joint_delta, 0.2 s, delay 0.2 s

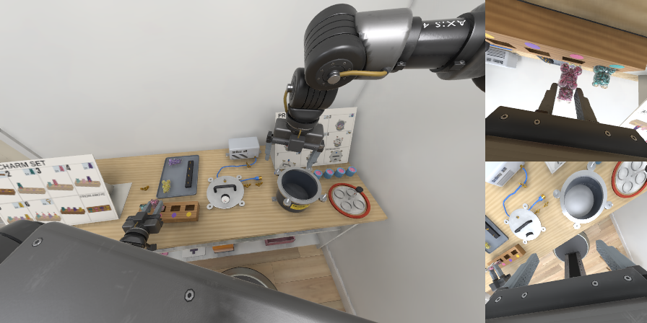R joints 115 6 -98 104 -79 23 -171, 456 -34 1134, 0 0 -100, 0 -100 0, 110. L joints -28 54 -54 129 79 -20 -159, 314 431 881, 90 28 -34, -30 95 0, 33. Torso joints 800. Base. Camera 125 19 1491, 62 16 -77, 25 -97 0

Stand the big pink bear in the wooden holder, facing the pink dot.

L479489543487463500514467 B500500500
